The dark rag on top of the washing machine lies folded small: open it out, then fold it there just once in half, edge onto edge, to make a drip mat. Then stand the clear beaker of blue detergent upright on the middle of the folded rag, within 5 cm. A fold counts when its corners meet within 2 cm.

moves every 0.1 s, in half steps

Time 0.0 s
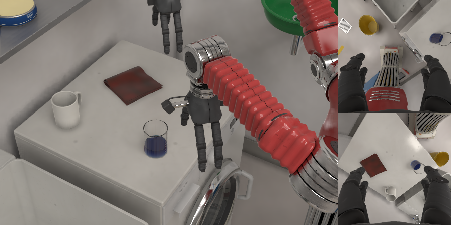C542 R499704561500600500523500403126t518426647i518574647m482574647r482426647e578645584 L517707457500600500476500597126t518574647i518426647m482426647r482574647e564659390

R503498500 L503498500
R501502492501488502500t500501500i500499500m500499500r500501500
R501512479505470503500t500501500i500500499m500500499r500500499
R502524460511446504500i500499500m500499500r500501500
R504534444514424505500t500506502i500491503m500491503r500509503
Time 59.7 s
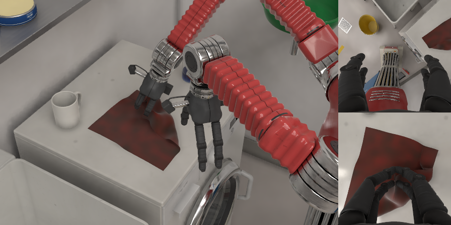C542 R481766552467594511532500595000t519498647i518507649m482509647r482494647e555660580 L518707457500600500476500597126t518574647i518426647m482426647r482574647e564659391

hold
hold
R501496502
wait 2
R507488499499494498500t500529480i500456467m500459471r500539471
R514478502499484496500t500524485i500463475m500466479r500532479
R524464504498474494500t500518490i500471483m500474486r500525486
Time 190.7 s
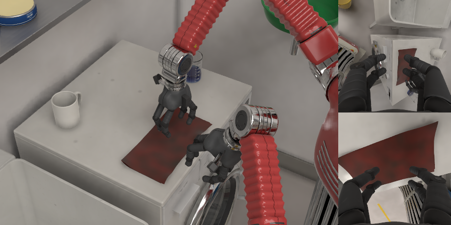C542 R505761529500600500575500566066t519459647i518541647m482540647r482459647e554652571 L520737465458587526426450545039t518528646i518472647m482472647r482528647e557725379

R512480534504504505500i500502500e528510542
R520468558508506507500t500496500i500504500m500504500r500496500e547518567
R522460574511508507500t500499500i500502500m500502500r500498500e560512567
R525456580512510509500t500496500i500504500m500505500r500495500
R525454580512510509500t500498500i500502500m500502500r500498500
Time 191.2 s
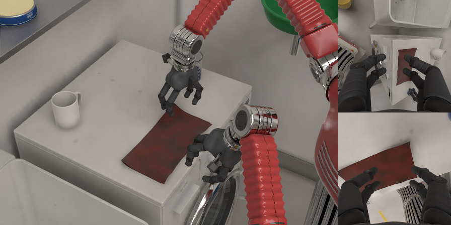C542 R509753545494600507580501561074t519455647i518545647m482545647r482455647e567655585 L520737465458587526426450545039t518528646i518472647m482472647r482528647e557725379

R526454581513510507500t500495500i500505500m500505500r500495500
R525456584512510506500t500498500i500502500m500502500r500498500
R525462584512510506500t500496500i500505500m500505500r500495500
R525470584513510507500t500498500i500502500m500502500r500498500
R529480586516512508500t500495500i500505500m500505500r500495500
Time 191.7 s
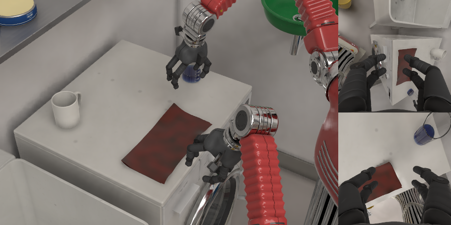C542 R515744567488598518585501553083t519450647i518549647m482549647r482451647e585653594 L520737465458587526426450545039t518528646i518472647m482472647r482528647e557724379

R531488588515512506500t500499500i500502500m500502500r500498500
R531496588515512506500t500496500i500505500m500504500r500496500e550482499
R532500589515512506500t500499500i500501500m500501500r500499500
R533502588516512508500t500496500i500504500m500504500r500496500
R532502587516512508500t500499499i500501499m500502499r500498499
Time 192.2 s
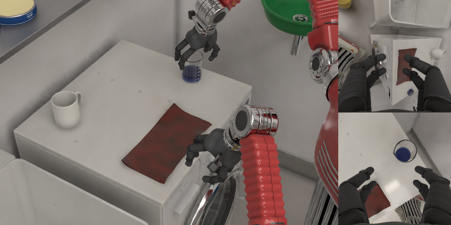C542 R522744590484594531590500544092t519446647i518554647m482554647r482446647e599649595 L520737465458587526426450545039t518528646i518472647m482472647r482528647e557725379

R526500571512510506500t500496499i500504499m500505499r500495499
R518500552510508503500t500493500i500507500m500507500r500493500
R511498527m500506500r500494500
R505498509
hold
hold
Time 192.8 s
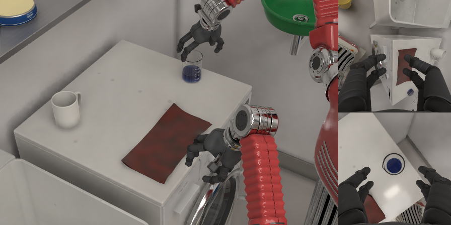C542 R525744600484591537592500540107t519438647i518561647m482561647r482439647e603648594 L520737465458587526426450545039t518528646i518472647m482472647r482528647e557724379

R500506503t500501500i500499500
R496518508t500502500m500499500r500501500
R494532515t500504501i500496501m500497501r500504501
R492540519t500508501i500489502m500489502r500511502
R490544520t500502500i500498500m500498500r500502500
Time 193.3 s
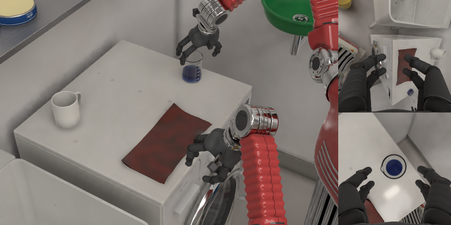C542 R524751602484592537592499540098t519443647i518557648m482557648r482443648e600651596 L520737465458587526426450545039t518528646i518472647m482472647r482528647e557724379

R490544520t500504500i500493500m500493500r500507500
R492546522t500496499i500503498m500504498r500497498
R490542520t500499499i500502499m500502499r500498499
R492534516t500499499i500503499
R496524511
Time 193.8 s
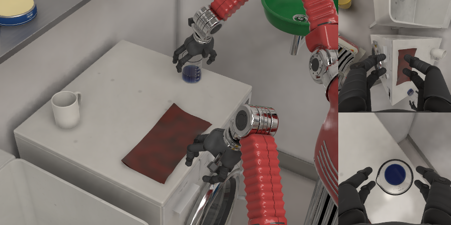C542 R521762607484592537592500540097t519443646i518556647m482556647r482444647e594658600 L520737465458587526426450545039t518528646i518472647m482472647r482528647e557724379

R498512507
hold
hold
hold
Rt500506500i500496500m500497500r500504500
Rt500509500i500492500m500494500r500507500
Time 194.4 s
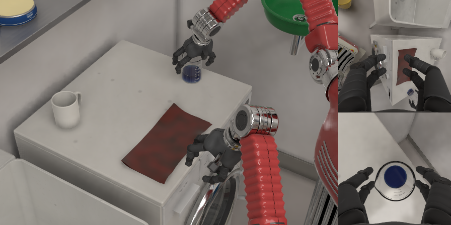C542 R521764608484591537592500540091t519447646i518554646m482555647r482446647e594660601 L520737465458587526426450545039t518528646i518472647m482472647r482528647e557724379

Rt500511500i500490500m500490500r500510500
Rt500509500i500494500m500489500r500505500
Ri500494500m500495500r500505500
Ri500495500m500496500r500505500
Rt500496501i500493500m500494500r500508500
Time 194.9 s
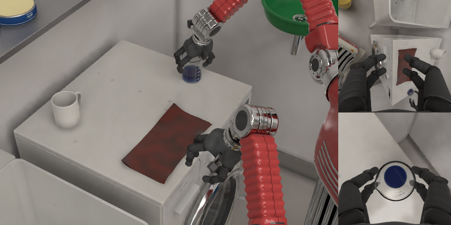C542 R521764608484591537592500540070t519457646i518544646m482544647r482456647e594660601 L520737465458587526426450545039t518528646i518472647m482472647r482528647e557724379

Rt500495500i500499500m500499500r500501500
Rt500499500i500497500m500497500r500502500
Rt500505500i500495500m500495500r500504500
Rt500509500i500491500m500491500r500508500
Rt500511500i500489500m500500499r500511500
Rt500511500i500495500m500502500r500499500
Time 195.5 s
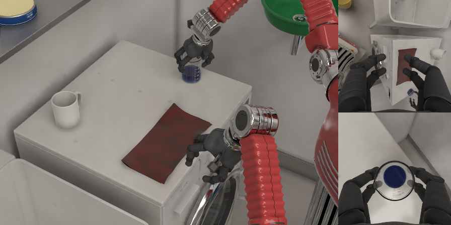C542 R521764608484591537592500540058t519462647i518536647m482539647r482461647e594659601 L520737465458587526426450545039t518528646i518472647m482472647r482528647e557724379

Rt500501500i500497500m500497500r500503500
R503498500t500503499i500488498m500487499r500511498
Rt500509498i500480496m500479497r500520497
Rt500513497i500478495m500479496r500523495
Rr500523495
hold
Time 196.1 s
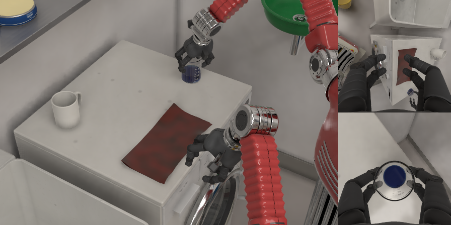C542 R521764608484592537592500540053t519465646i518534647m482537647r482462646e594659601 L520737465458587526426450545039t518528646i518472647m482472647r482528647e557724379

hold
R500480500
R500460500
R499438496
R499426488e521462478
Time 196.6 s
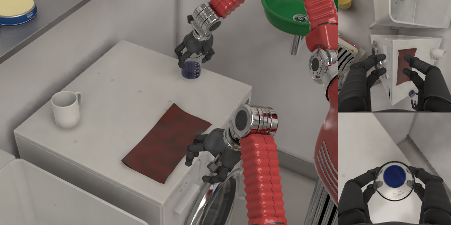C542 R521758608484591537592500540053t519466646i518534647m482537647r482462646e596656599 L520737465458587526426450545039t518528646i518472647m482472647r482528647e557724379

R495436471501496502500
R490458452500494500500
R484480434500492500500
R480492422500490500500
R480496416500488500500
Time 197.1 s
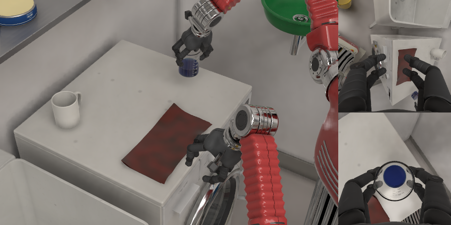C542 R517749595482591537589500545053t519466646i518534647m482537647r482462646e595652596 L520737465458587526426450545039t518528646i518472647m482472647r482528647e557724379

R481496414498488501500
R480496416498490501500e455500487
R480498416500490500500e450498481
R479498415500490500500e447496478
R480496416498490501500e447496475
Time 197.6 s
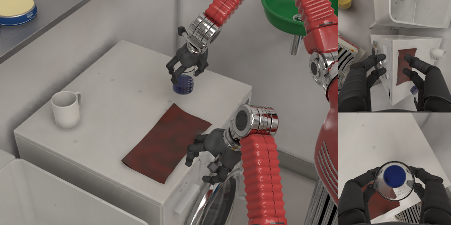C542 R512749572479591535585499553053t519466646i518534647m482537647r482462646e582652592 L520737465458587526426450545039t518528646i518472647m482472647r482528647e557725379

R480494416498488501500e447490468
R482496415498488501500e446488461
R480498416497488500500e446496461
R479496418498490501500e445512472
R480496419500490500500e445516472
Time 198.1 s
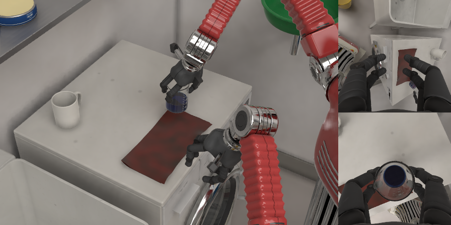C542 R507749550475591533579500561053t519466646i518534647m482537647r482462646e568650582 L520737465458587526426450545039t518528646i518472647m482472647r482528647e557724379

R480496416500490500500e443520473
R481498418498488501500e446526476
R484502424498488501500e449522474
R486510440498492501500e455522475
R489518457498494501500e462524481
